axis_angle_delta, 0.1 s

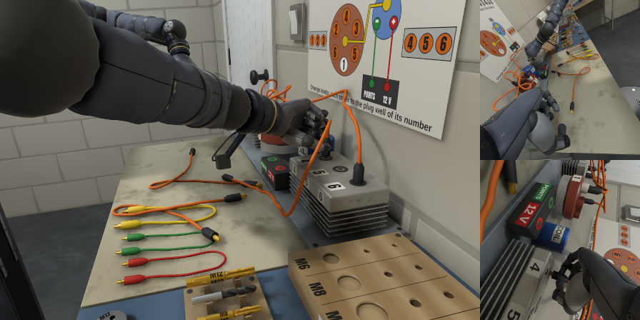R 648 -203 110, 81 -37 -45, 42 91 0, 1, tips 17 35 106, 18 58 108, 7 45 62, -10 43 56, -22 42 51. L 393 243 141, -17 -6 -98, -35 94 0, 15, tips 17 -26 107, 17 -68 108, 7 -43 74, -10 -40 66, -22 -39 60. Base. Camera 372 -721 321, 18 91 -37, 98 -21 -6

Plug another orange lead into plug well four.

right position: -0.2 0.2 -0.4; rotation: -0.48 0.84 0.25 0.3; gripper: 0.0; thumb: 0.3 2.2 -1.3; index: 0.5 -2.3 -1.6; middle: 0.0 0.0 0.0; ring: 0.0 -0.1 0.0; little: 0.0 0.0 0.0
left position: 0.0 0.0 0.0; gripper: 1.5; thumb: 0.0 0.0 0.0; index: 0.0 0.0 0.0; middle: 0.0 0.0 -0.1; ring: 0.0 0.0 0.0; little: 0.0 0.0 0.0
base: 0.0 0.0 0.0
